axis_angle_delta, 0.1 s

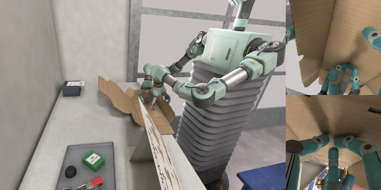R 439 -208 19, 26 52 -82, -87 49 4, 11, tips 0 -16 147, 8 5 144, -13 8 147. L 395 -113 54, -22 -19 -96, 77 57 -29, 102, tips 0 57 146, 52 -33 146, -50 -29 147. Base. Camera 861 666 549, -37 -82 -44, -92 37 8

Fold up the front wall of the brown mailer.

right position: -0.2 -0.1 -0.8; rotation: -0.41 0.88 0.25 0.5; gripper: 3.6; thumb: 0.0 0.0 0.0; index: 3.6 0.8 0.8; middle: 0.0 0.0 0.0
left position: 1.9 2.0 -1.7; rotation: 0.73 0.14 0.67 20.1; gripper: 10.3; thumb: 0.0 0.3 0.0; index: 0.1 0.5 0.0; middle: -0.2 -0.1 0.0
base: 0.0 0.0 0.0
